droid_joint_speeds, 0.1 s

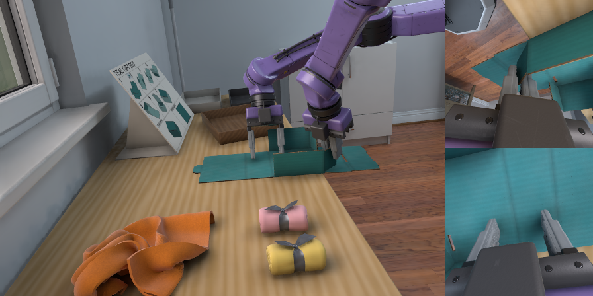R joints 89 5 66 44 -28 -79 -57, 611 -3 799, -12 36 -93, 95 31 0, 65. L joints 125 20 36 108 -22 -37 113, 438 41 828, -9 -39 -91, 92 -38 7, 9. Torso joints 685. Base. Camera 364 884 1172, 36 -86 -35, -93 -35 -11

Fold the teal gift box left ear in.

[0.00, 0.00, 0.00, 0.00, 0.00, 0.00, 0.00, 0.31, 0.10, -0.13, -0.12, 0.05, 0.19, 0.28, 0.36, 0.90, 0.000, 0.000, 0.000, 0.00]
